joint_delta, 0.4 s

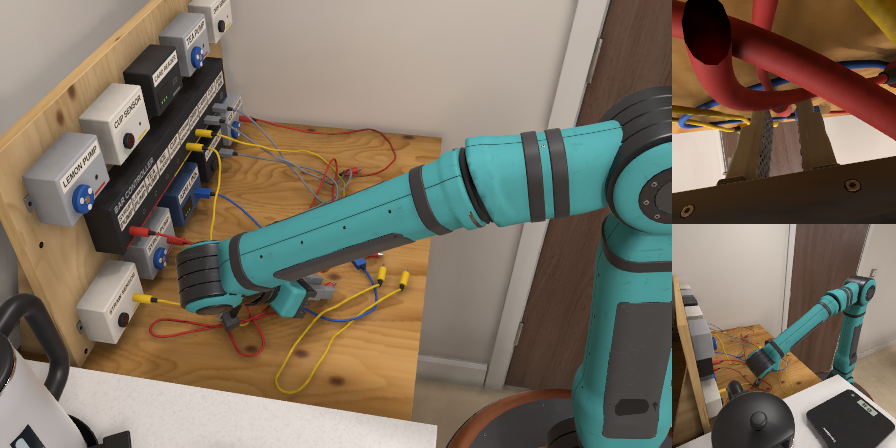R joints 18 3 116 -36 101 140, 460 -263 16, -71 -38 -60, 47 -88 0, 20. Camera 555 428 738, -13 -75 -65, -98 18 -1

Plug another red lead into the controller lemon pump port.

R500500500500500500480
